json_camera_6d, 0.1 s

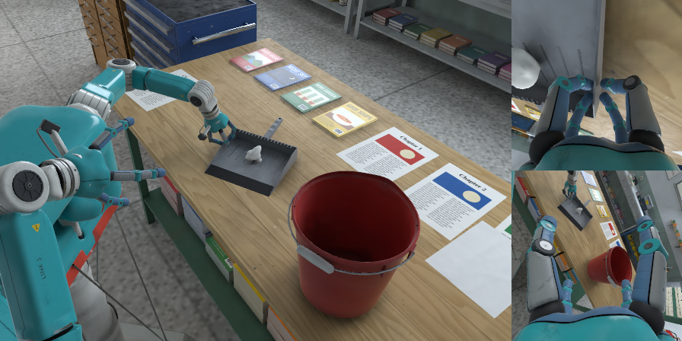R -226 -13 758, 44 -18 88, 89 24 -39, 126, tips 0 -73 123, 72 0 123, 0 72 123, -72 0 123. L -104 -105 1533, 32 65 69, -89 45 -1, 18, tips 0 16 120, 15 0 119, 0 -15 119, -15 0 119. Camera 964, 0 -75 -66
{"right": {"position": [-0.226, -0.013, 0.758], "rotation": [0.138, -0.954, -0.265, 0.889, 0.237, -0.391], "gripper": 0.126, "thumb": [0.000, -0.073, 0.123], "index": [0.072, 0.000, 0.123], "middle": [0.000, 0.072, 0.123], "ring": [-0.072, 0.000, 0.123]}, "left": {"position": [-0.104, -0.105, 1.533], "rotation": [0.317, 0.613, -0.724, -0.892, 0.453, -0.007], "gripper": 0.018, "thumb": [0.000, 0.016, 0.120], "index": [0.015, 0.000, 0.119], "middle": [0.000, -0.015, 0.119], "ring": [-0.015, 0.000, 0.119]}}

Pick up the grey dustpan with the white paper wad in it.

{"right": {"position": [-0.227, -0.013, 0.758], "rotation": [0.137, -0.955, -0.265, 0.889, 0.236, -0.392], "gripper": 0.126, "thumb": [0.000, -0.073, 0.123], "index": [0.072, 0.000, 0.123], "middle": [0.000, 0.072, 0.123], "ring": [-0.072, 0.000, 0.123]}, "left": {"position": [-0.105, -0.099, 1.538], "rotation": [0.318, 0.612, -0.724, -0.891, 0.454, -0.007], "gripper": 0.023, "thumb": [0.000, 0.018, 0.123], "index": [0.018, 0.000, 0.122], "middle": [0.000, -0.018, 0.122], "ring": [-0.018, 0.000, 0.122]}}
